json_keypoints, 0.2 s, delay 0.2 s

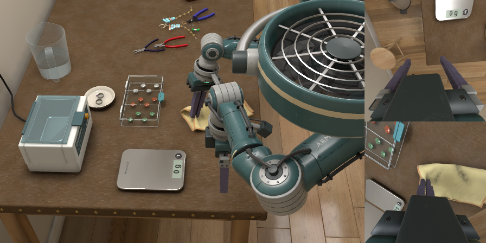R 373 -183 31, 22 10 -97, -88 -42 -24, 2. L 290 129 161, 0 0 -100, 0 -100 0, 80. Camera 304 817 1046, 7 -69 -72, -100 -6 -4
{"right": {"points": [347.2, -195.7, 147.1, 383.0, -178.7, 33.3, 363.4, -188.0, 27.9]}, "left": {"points": [290.5, 129.2, 280.7, 290.3, 79.1, 160.7, 290.3, 179.1, 160.6]}}

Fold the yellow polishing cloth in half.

{"right": {"points": [312.7, -211.6, 145.6, 376.8, -181.3, 48.1, 358.5, -190.0, 36.2]}, "left": {"points": [290.3, 129.1, 280.6, 290.3, 79.1, 160.6, 290.3, 179.1, 160.6]}}
